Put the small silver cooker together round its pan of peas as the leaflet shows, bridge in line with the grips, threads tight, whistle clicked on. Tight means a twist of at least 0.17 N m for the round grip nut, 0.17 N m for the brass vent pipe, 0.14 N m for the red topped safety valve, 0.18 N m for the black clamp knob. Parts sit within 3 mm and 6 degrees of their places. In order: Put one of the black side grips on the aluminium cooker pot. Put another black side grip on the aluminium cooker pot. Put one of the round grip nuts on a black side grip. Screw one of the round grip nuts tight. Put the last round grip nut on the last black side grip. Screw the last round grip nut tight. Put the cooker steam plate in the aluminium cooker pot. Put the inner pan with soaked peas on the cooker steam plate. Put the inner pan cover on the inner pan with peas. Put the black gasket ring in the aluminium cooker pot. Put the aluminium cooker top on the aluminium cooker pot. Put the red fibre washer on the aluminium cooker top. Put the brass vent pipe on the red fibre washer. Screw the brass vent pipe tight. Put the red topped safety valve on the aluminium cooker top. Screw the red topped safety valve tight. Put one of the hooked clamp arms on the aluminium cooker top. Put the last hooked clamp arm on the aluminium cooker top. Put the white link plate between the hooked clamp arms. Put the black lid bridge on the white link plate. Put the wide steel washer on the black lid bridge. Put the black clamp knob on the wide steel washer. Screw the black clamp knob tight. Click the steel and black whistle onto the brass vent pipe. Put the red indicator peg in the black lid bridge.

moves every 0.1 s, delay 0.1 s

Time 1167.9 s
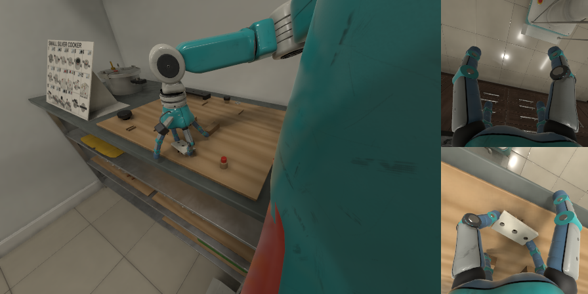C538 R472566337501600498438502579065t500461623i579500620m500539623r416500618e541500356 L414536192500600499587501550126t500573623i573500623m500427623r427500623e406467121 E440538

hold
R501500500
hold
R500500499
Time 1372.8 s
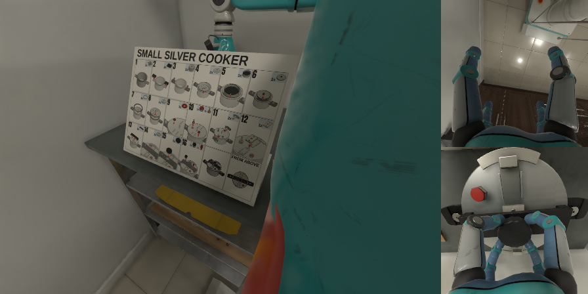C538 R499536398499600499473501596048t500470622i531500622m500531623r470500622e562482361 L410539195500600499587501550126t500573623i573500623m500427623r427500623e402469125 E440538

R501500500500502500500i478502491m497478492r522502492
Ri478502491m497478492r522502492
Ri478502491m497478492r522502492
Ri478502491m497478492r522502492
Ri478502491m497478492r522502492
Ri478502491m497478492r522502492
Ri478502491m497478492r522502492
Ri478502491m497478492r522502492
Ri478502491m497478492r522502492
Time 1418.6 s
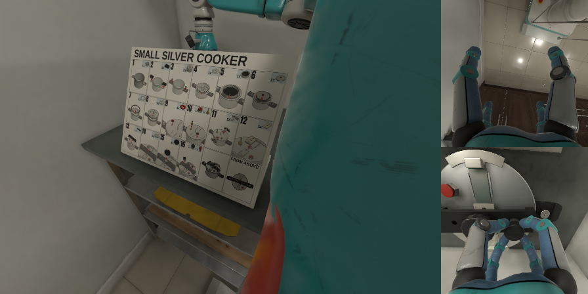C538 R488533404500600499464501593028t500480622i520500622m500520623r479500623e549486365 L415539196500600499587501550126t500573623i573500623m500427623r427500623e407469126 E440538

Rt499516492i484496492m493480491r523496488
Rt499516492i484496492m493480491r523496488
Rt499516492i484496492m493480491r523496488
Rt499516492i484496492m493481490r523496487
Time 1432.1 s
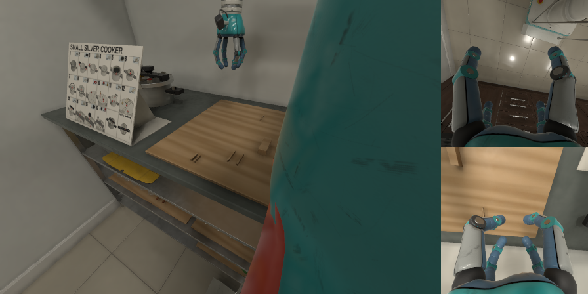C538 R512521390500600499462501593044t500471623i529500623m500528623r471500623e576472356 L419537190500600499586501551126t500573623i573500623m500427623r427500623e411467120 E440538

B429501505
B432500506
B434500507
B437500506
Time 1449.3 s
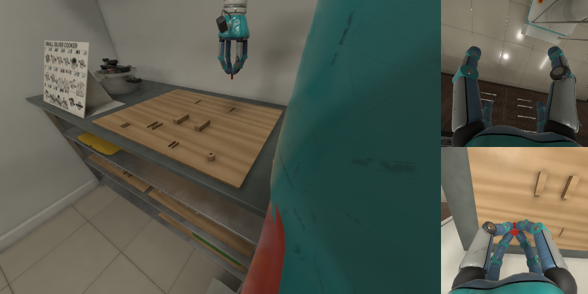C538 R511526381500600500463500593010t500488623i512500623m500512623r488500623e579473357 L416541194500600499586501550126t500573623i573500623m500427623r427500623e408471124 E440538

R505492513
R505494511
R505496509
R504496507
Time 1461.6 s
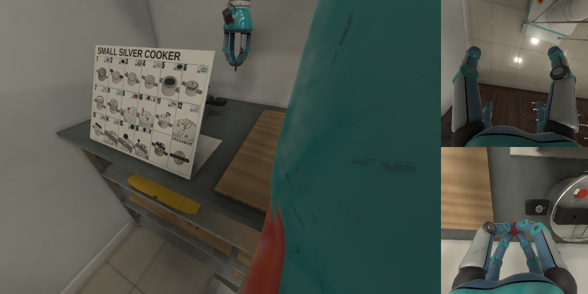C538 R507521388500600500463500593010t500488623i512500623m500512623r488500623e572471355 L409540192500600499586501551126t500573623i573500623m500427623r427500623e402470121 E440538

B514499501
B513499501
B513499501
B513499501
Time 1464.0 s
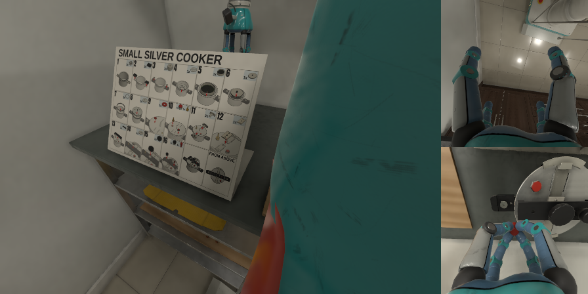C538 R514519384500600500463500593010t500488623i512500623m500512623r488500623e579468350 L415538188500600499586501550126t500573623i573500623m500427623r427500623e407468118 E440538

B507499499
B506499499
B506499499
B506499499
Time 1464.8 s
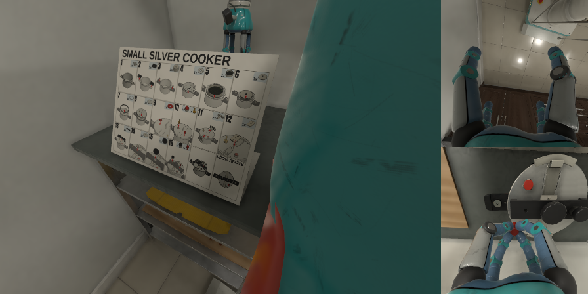C538 R511516385500600500462500593010t500488623i512500624m500512623r488500623e576465352 L414535188500600499586501551126t500573623i573500623m500427623r427500623e406465118 E440538

Ri490499495m501490495r510499495 B504499499
Ri490499495m501490495r510499495 B504499499
Ri490499495m501490495r510499495 B503499499
Ri490499495m501490495r510499495 B502499499
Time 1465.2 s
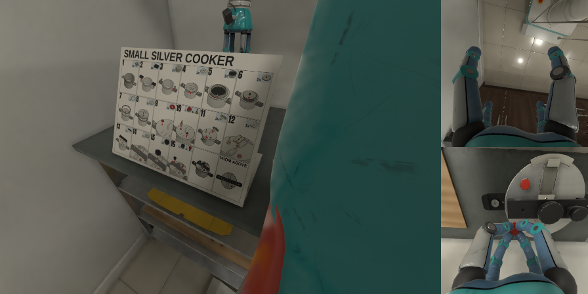C538 R509516390500600500464500593010t500488623i512500623m500512623r488500623e574465356 L409535195500600499587501550126t500573623i573500623m500427623r427500623e401465125 E440538

Ri490499495m501490495r510499495 B502499499
Ri490499495m501490495r510499495 B502499499
Ri490499495m501490495r510499495 B502499499
Ri490499495m501490495r510499495
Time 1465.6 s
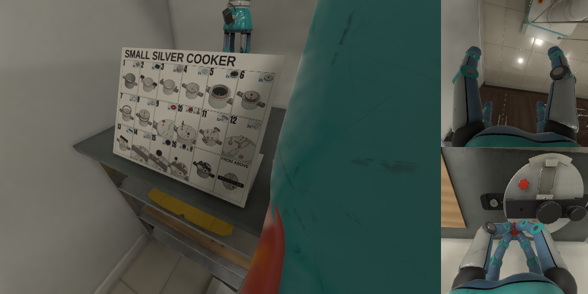C538 R509516390500600500464500593010t500488623i512500623m500512623r488500623e574465356 L410535195500600499587501550126t500573623i573500623m500427623r427500623e401465125 E440538

Ri490499495m501490495r510499495 B501499499
Ri490499495m501490495r510499495
Ri490499495m501490495r510499495
Ri490499495m501490495r510499495
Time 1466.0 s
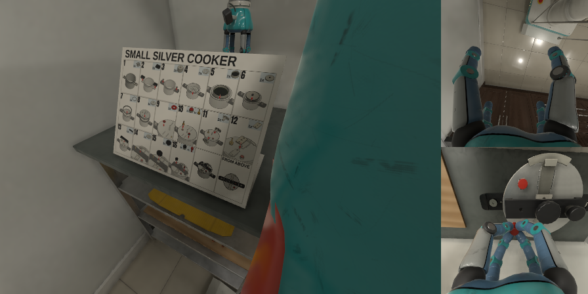C538 R510516390500600500464500593010t500488623i512500623m500512623r488500623e574465356 L410535195500600499587501550126t500573623i573500623m500427623r427500623e401465125 E440538

Ri490499495m501490495r510499495
Ri490499495m501490495r510499495
Ri490499495m501490495r510499495
Ri490499495m501490495r510499495
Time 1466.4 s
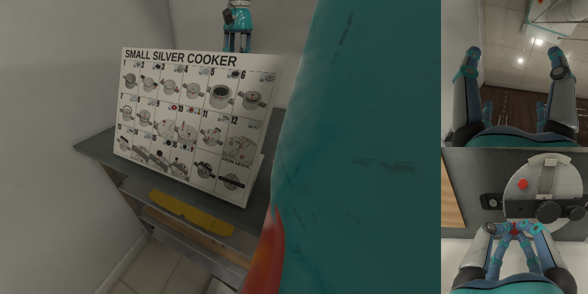C538 R510516390500600500464500593010t500488623i512500623m500512623r488500623e574465356 L410535195500600499587501550126t500573623i573500623m500427623r427500623e401465125 E440538

Ri490499495m501490495r510499495
Ri490499494m501490495r510499495
Ri490499494m501490495r510499495
Ri490499495m501490495r510499495
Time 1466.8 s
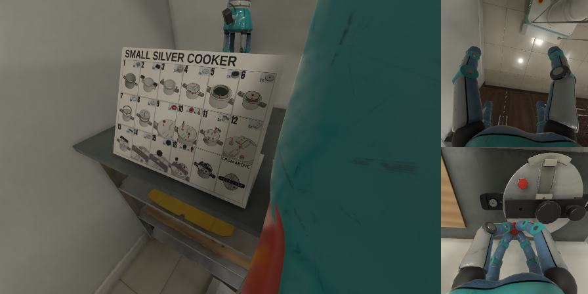C538 R510516390500600500464500593010t500488623i512500623m500512623r488500623e574465356 L410535194500600499587501550126t500573623i573500623m500427623r427500623e401465125 E440538

Ri490499495m501490495r510499495 B500500500
Ri490499495m501490495r510499495
Ri490499495m501490495r510499495
Ri490499495m501490495r510499495
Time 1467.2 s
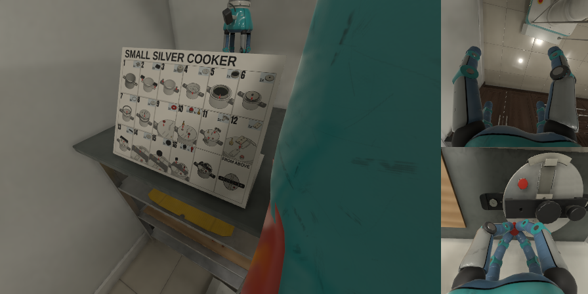C538 R510516390500600500464500593010t500488623i512500623m500512623r488500623e574465356 L410535194500600499587501550126t500573623i573500623m500427623r427500623e401465125 E440538

Ri490499495m501490495r510499495
Ri490499495m501490495r510499495
R500499500i490499495m501490495r510499495
R500500500i490499495m501490495r510499495
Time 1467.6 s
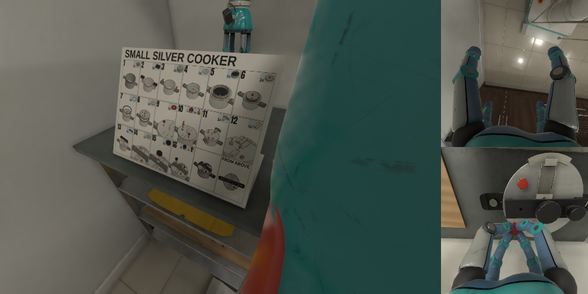C538 R510516390500600500464500593010t500488623i512500623m500512623r488500623e574465356 L410535194500600499587501550126t500573623i573500623m500427623r427500623e401465125 E440538

R499501500i490499495m501490495r510499495
R498502500i490499495m501490495r510499495
R498502500i490499495m501490495r510499495
R498502500i490499495m501490495r510499495
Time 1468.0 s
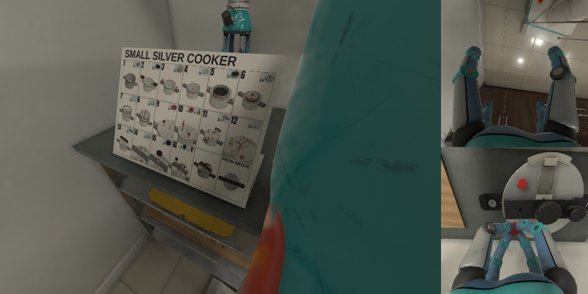C538 R509517390500600500464500593010t500488623i512500623m500512623r488500623e574466356 L410535194500600499587501550126t500573623i573500623m500427623r427500623e401465125 E440538

R498503499500499500500i490499495m501490495r510499495
R497503499i490499495m501490495r510499495
R497503500i490499495m501490495r510499495
R497503500i490499495m501490495r510499495
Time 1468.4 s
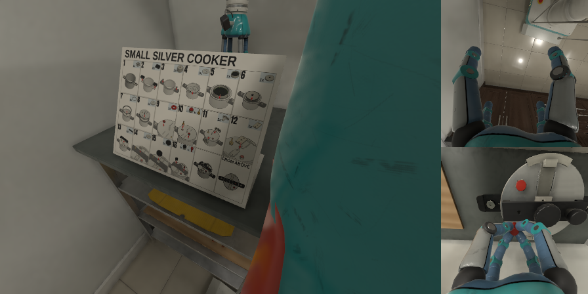C538 R508519390500600500463500593010t500488623i512500623m500512623r488500623e573468357 L410535194500600499587501550126t500573623i573500623m500427623r427500623e401465125 E440538

R497503500i490499495m501490495r510499495
R497503500i490499495m501490495r510499495
R497503499i490499495m501490495r510499495
R498503499499499500500i490499495m501490495r510499495
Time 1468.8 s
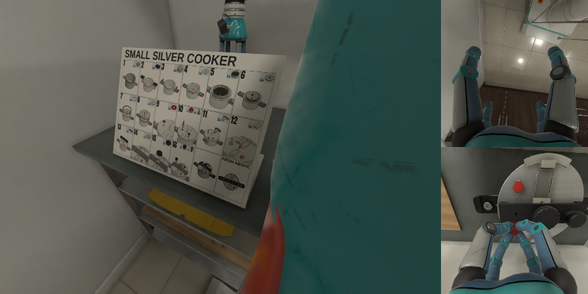C538 R506521390500600500463500593010t500488623i512500623m500512623r488500623e571470357 L410535194500600499587501550126t500573623i573500623m500427623r427500623e401465125 E440538

R499504499i490499495m501490495r510499495
R499504500i490499495m501490495r510499495
R499503500i490499495m501490495r510499495
R499503500i490499495m501490495r510499495
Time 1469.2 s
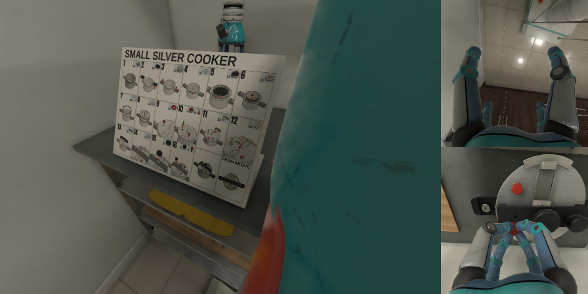C538 R505523390500600499462501592010t500488623i512500623m500512623r488500623e570472358 L410535194500600499587501550126t500573623i573500623m500427623r427500623e401465125 E440538

R500504500i490499495m501490495r510499495
R501504500i490499495m501490495r510499495
R501503500i490499495m501490495r510499495
R500502499i490499495m501490495r510499495
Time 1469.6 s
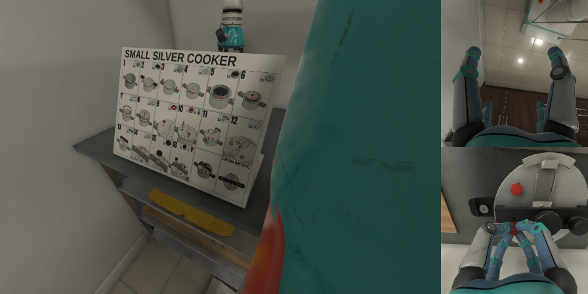C538 R505526390500600499462501592010t500488623i512500623m500512623r488500623e570473358 L410535195500600499587501550126t500573623i573500623m500427623r427500623e401465125 E440538

R499502499i490499495m501490495r510499495
Ri490499495m501490495r510499495
R500500500i490499495m501490495r510499495
R501499500i490498495m501490495r510498495
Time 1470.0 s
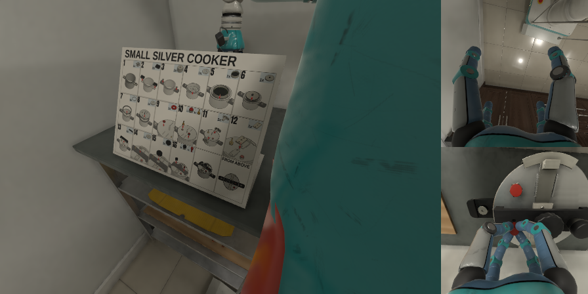C538 R505527390500600499462501592010t500488623i512500623m500512623r488500623e570474358 L410535195500600499587501550126t500573623i573500623m500427623r427500623e401465125 E440538

Ri490498495m501490495r510498495
Ri490498495m501490495r510498495
Ri490498495m501490495r510498495
Ri490498495m501490495r510498495
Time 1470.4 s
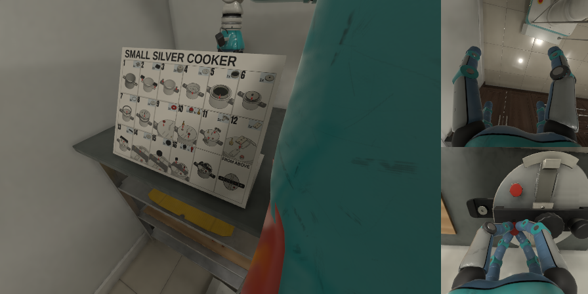C538 R505527390500600499462501592010t500488623i512500623m500512623r488500623e570474358 L410535194500600499587501550126t500573623i573500623m500427623r427500623e401465125 E440538

Ri490498495m501490495r510498495
Ri490498495m501490495r510498495
Ri490498495m501490495r510498495
Ri490498495m501490495r510498495
R501500499i490498495m501490495r510498495
R502501499i490498495m501490495r510498495
R501501500i490498495m501490495r510498495
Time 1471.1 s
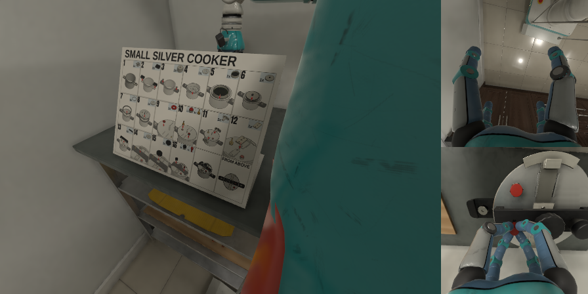C538 R505528390500600499462501592010t500488623i512500623m500512623r488500623e570475358 L410535194500600499587501550126t500573623i573500623m500427623r427500623e401465125 E440538

R501500500i490498495m501490495r510498495
R500500500i490498495m501490495r510498495
R500500499i490498495m501491495r510498495
Ri490498495m501491496r510498495
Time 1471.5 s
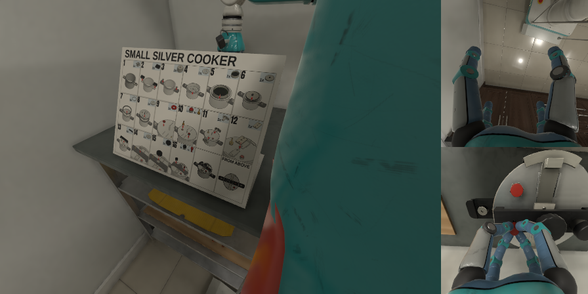C538 R505529390500600499462501592010t500488623i512500623m500512623r488500623e570475358 L410535194500600499587501550126t500573623i573500623m500427623r427500623e401465125 E440538

R501500499i490498495m501491496r510498495
Ri490498495m501491496r510498495
R500500499i490498495m501490495r510498495
R500500499i490498495m501490495r510498495
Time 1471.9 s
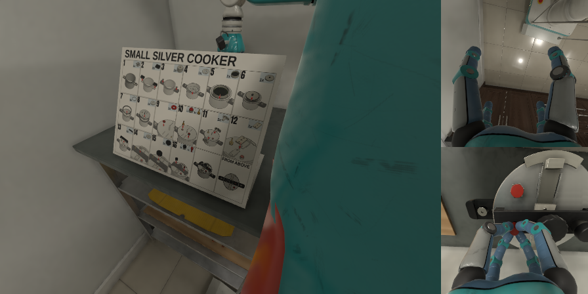C538 R505529390500600499462501592010t500488623i512500623m500512623r488500623e570475358 L410535194500600499587501550126t500573623i573500623m500427623r427500623e401465125 E440538

Ri490498495m501490495r510498495
R501499500i490498495m501490495r510498495
R501500500i490498495m501490495r510498495
R501500500i490498495m501490495r510498495
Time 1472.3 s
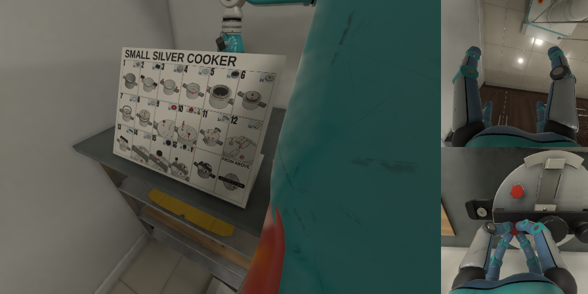C538 R505530390500600499462501592010t500488623i512500623m500512623r488500623e570475358 L410535194500600499587501550126t500573623i573500623m500427623r427500623e401465125 E440538

Ri490498495m501490495r510498495
R500499500i490498495m501490495r510498495
R500500500i490498495m501490495r510498495
R501500500i490498495m501490495r510498495
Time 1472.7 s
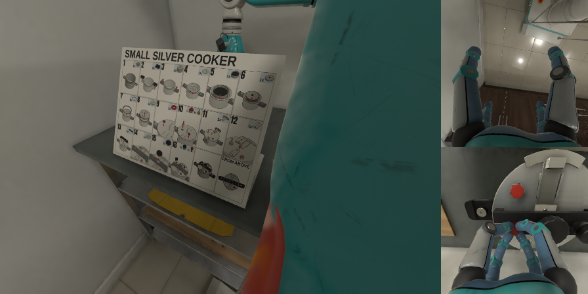C538 R505530390500600499462501592010t500488623i512500623m500512623r488500623e570476358 L410535194500600499587501550126t500573623i573500623m500427623r427500623e401465125 E440538

Ri490498495m501490495r510498495
Ri490498495m501490495r510498495
Ri490498495m501490495r510498495
Ri490498495m501490495r510498495
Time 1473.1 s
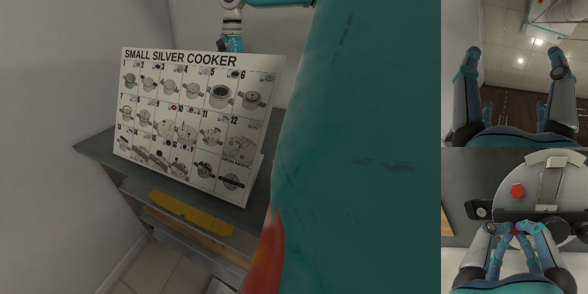C538 R505531390500600499462501592010t500488623i512500623m500512623r488500623e570476358 L410535194500600499587501550126t500573623i573500623m500427623r427500623e401465125 E440538

Ri490498495m501490495r510498495
Ri490498495m501490495r510498495
Ri490498495m501490495r510498495
Ri490498495m501490495r510498495
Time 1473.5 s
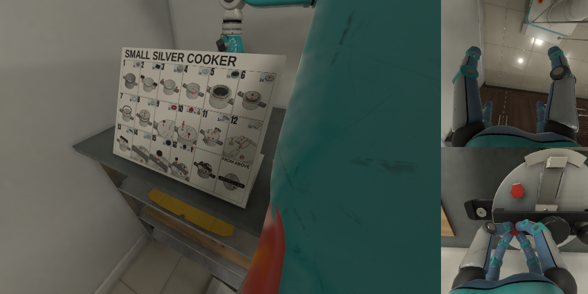C538 R505531390500600499462501592010t500488623i512500623m500512623r488500623e570476358 L410535194500600499587501550126t500573623i573500623m500427623r427500623e401465125 E440538

Ri490498495m501490495r510498495
R500499500i490498495m501490495r510498495
R500500500i490498495m501490495r510498495
R500500500i490498495m501490495r510498495
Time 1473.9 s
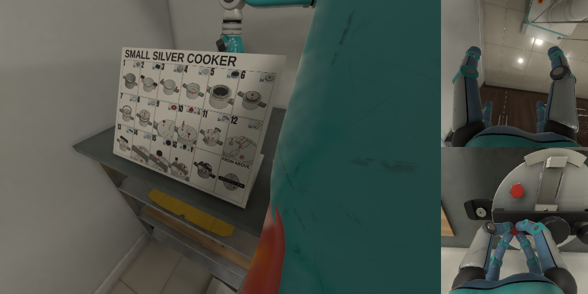C538 R505531390500600499462501592010t500488623i512500623m500512623r488500623e570476358 L410535194500600499587501550126t500573623i573500623m500427623r427500623e401465125 E440538

R500500500i490498495m501490495r510498495
R500500500i490498495m501490495r510498495
R500501499i490498495m501490495r510498495
Ri490498495m501490495r510498495
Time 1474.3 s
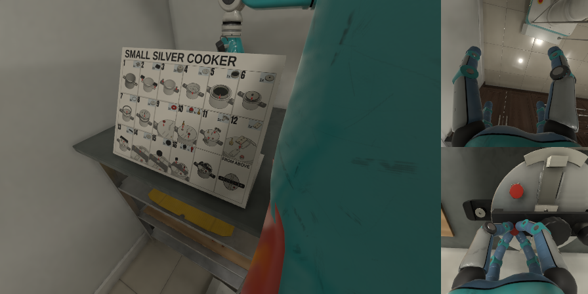C538 R505532390500600499462501592010t500488623i512500623m500512623r488500623e570477358 L410535194500600499587501550126t500573623i573500623m500427623r427500623e401465125 E440538

R501500499i490498495m501490495r510498495
R501500500i490498495m501490495r510498495
R501500500i490498495m501490495r510498495
R501500500i490498495m501490495r510498495
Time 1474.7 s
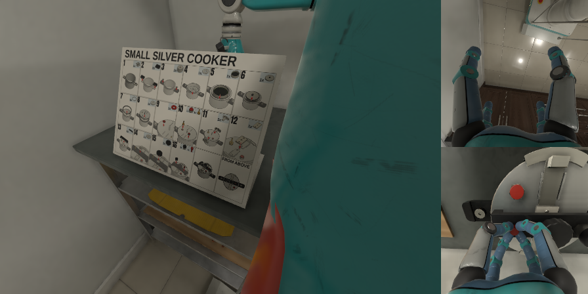C538 R505533390500600499462501592010t500488623i512500623m500512623r488500623e570477358 L410535194500600499587501550126t500573623i573500623m500427623r427500623e401465125 E440538

Ri490498495m501490495r510498495
R501499500i490498495m501490495r510498495
R501499500i490498495m501490495r510498495
R501499500i490498495m501490495r510498495
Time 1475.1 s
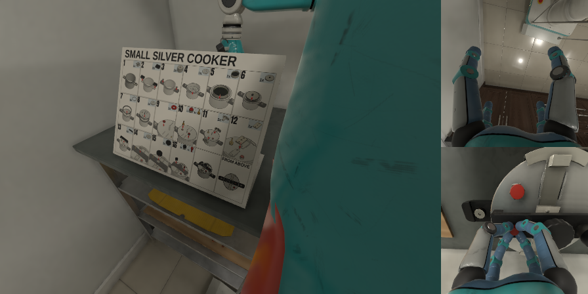C538 R505533390500600499462501592010t500488623i512500623m500512623r488500623e570477357 L410535194500600499587501550126t500573623i573500623m500427623r427500623e401465125 E440538

R501500500i490498495m501490495r510498495
Ri490498495m501490495r510498495
Ri490498495m501490495r510498495
R500499500i490498495m501490495r510498495
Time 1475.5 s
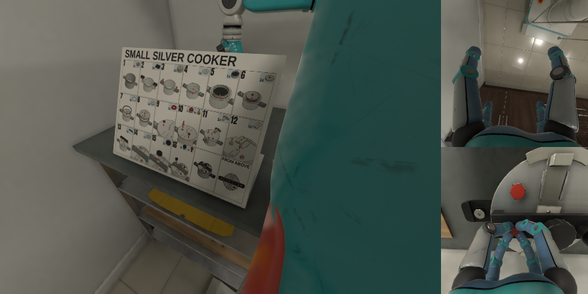C538 R505534390500600499462501592010t500488623i512500623m500512623r488500623e570477357 L410535195500600499587501550126t500573623i573500623m500427623r427500623e401465125 E440538

Ri490498495m501490495r510498495
Ri490498495m501490495r510498495
R500499500i490498495m501490495r510498495
Ri490498495m501490495r510498495
